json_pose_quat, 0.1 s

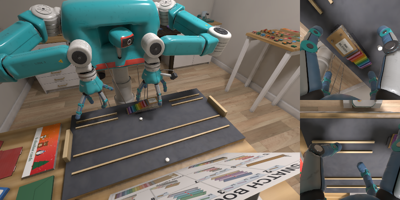R 345 -143 104, 0 0 -100, 71 71 0, 45, tips 0 -29 123, 96 0 108, 0 29 123, -96 0 108. L 357 92 105, 0 0 -100, 99 15 0, 122, tips 0 68 124, 67 0 124, 0 -67 124, -67 0 124. Base. Camera 825 -70 495, -72 23 -65, 31 95 -1
{"right": {"position": [0.345, -0.143, 0.104], "rotation": [0.001, 0.382, 0.924, 0.000], "gripper": 0.045, "thumb": [0.000, -0.029, 0.123], "index": [0.096, 0.000, 0.108], "middle": [0.000, 0.029, 0.123], "ring": [-0.096, 0.000, 0.108]}, "left": {"position": [0.357, 0.092, 0.105], "rotation": [0.000, -0.652, -0.758, 0.001], "gripper": 0.122, "thumb": [0.000, 0.068, 0.124], "index": [0.067, 0.000, 0.124], "middle": [0.000, -0.067, 0.124], "ring": [-0.067, 0.000, 0.124]}, "base": [0.000, 0.000, 0.000]}

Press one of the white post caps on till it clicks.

{"right": {"gripper": 0.046, "thumb": [0.000, -0.030, 0.123], "index": [0.096, 0.000, 0.109], "middle": [0.000, 0.030, 0.123]}, "left": {"position": [0.387, 0.053, 0.094], "rotation": [0.000, -0.514, -0.857, 0.001], "gripper": 0.104, "thumb": [0.000, 0.059, 0.123], "index": [0.058, 0.000, 0.123], "middle": [0.000, -0.057, 0.123], "ring": [-0.057, 0.000, 0.123]}}
